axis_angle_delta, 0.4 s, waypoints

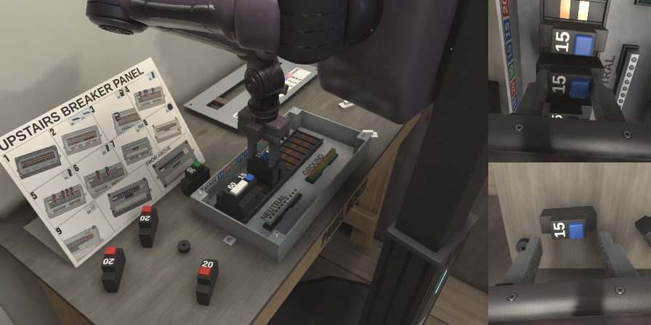R 296 -516 924, 0 0 -100, 96 26 0, 60. L 271 92 917, 0 0 -100, -98 -18 0, 43. Base. Camera -269 659 1572, 55 -52 -65, -69 -72 -1

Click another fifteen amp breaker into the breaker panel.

right position: 0.0 0.0 0.0
left position: 0.1 -1.3 -0.6; rotation: 0.02 0.09 -1.00 0.5; gripper: 3.4
base: 0.0 0.0 0.0
